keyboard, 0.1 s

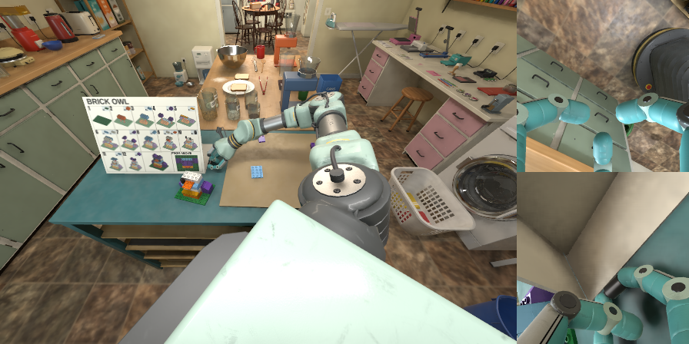R -214 550 515, -76 64 -9, 64 77 7, 28, tips 0 26 111, 20 13 146, -14 9 146. L -522 342 -223, 0 100 0, 41 0 91, 27, tips 0 22 133, 18 -11 133, -18 -10 133. Base. Head -54 50. Camera 1436, 0 77 64, 100 0 0

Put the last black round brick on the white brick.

R> d5 r3 x15 L> x1
